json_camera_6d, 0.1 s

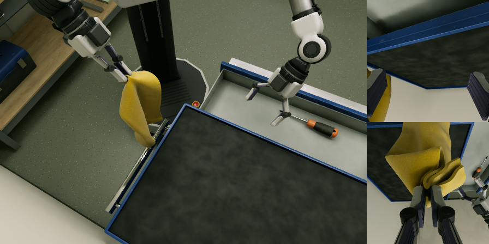R -146 -116 682, 53 62 57, 48 -78 40, 7. L 222 -29 820, -47 70 54, 57 71 -42, 96. Camera 1766, -5 -48 -88
{"right": {"position": [-0.146, -0.116, 0.682], "rotation": [-0.699, -0.058, 0.713, 0.477, -0.780, 0.404], "gripper": 0.007}, "left": {"position": [0.222, -0.029, 0.820], "rotation": [0.677, -0.113, 0.727, 0.568, 0.708, -0.420], "gripper": 0.096}}

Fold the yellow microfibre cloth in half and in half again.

{"right": {"position": [-0.146, -0.117, 0.682], "rotation": [-0.698, -0.058, 0.714, 0.478, -0.780, 0.404], "gripper": 0.007}, "left": {"position": [0.222, -0.029, 0.820], "rotation": [0.677, -0.113, 0.727, 0.568, 0.708, -0.419], "gripper": 0.096}}
